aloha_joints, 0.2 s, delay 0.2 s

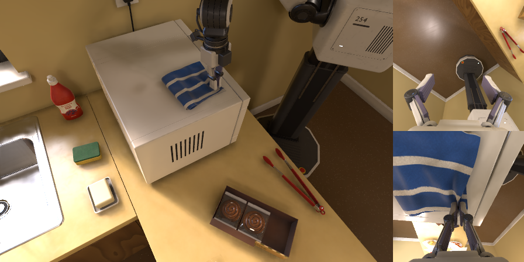R joints 162 45 97 -40 -63 127, 499 -485 303, 8 11 -99, -82 57 0, 3. L joints 155 0 86 0 -69 0, 564 247 400, 0 0 -100, 0 -100 0, 96. Torso joints 774. Camera 1034 -419 844, -54 -12 -84, -27 96 4
[2.704, 0.001, 1.499, -0.001, -1.204, 0.000, 1.00, 2.833, 0.778, 1.689, -0.691, -1.092, 2.218, 0.03, 0.774]

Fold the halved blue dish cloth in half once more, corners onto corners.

[2.704, 0.002, 1.499, -0.001, -1.204, 0.000, 1.00, 2.844, 0.754, 1.687, -0.665, -1.104, 2.215, 0.03, 0.774]
